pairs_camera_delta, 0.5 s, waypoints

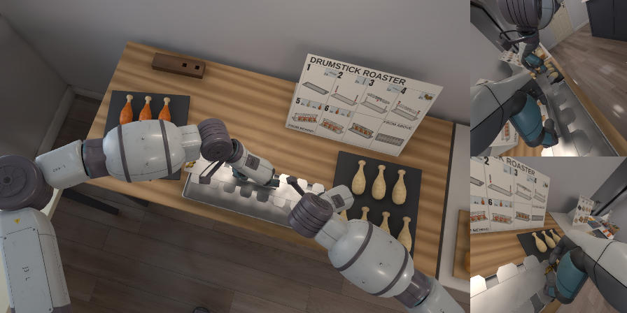R 277 141 1058, -1 27 96, 94 -33 10, 7, tips 20 38 133, 26 78 135, 9 54 91. L 60 71 1058, 3 29 96, -96 -25 11, 24, tips 24 -28 134, 24 -91 138, 9 -54 93. Base. Camera 1216, 0 -28 -96

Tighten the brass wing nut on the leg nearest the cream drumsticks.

R: position x=+1 y=-3 z=-2 rotation rx=-0.1 ry=-3.8 rz=-12.7 grip=+11 thumb thumb_x=+5 thumb_y=-8 thumb_z=+1 index index_x=-1 index_y=+8 index_z=+0 middle middle_x=+0 middle_y=+0 middle_z=+1 | L: position x=+1 y=-1 z=-5 rotation rx=+0.1 ry=-0.5 rz=+0.2 grip=+7 thumb thumb_x=+0 thumb_y=+4 thumb_z=+0 index index_x=-1 index_y=-5 index_z=-2 middle middle_x=+0 middle_y=+0 middle_z=+0 | base forward=+0 left=+0 turn_left=+0.0
